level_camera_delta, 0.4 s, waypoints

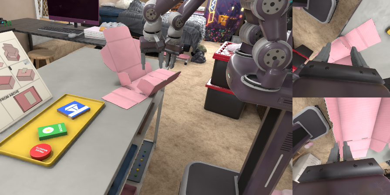R 155 360 1037, 2 99 13, -86 -5 51, 16. L 54 307 863, 11 98 19, -99 13 -11, 63. Base. Camera 1283, 5 47 88, 100 -10 0

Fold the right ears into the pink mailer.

R515502518483470501494 L493520554494527507508 B500500500
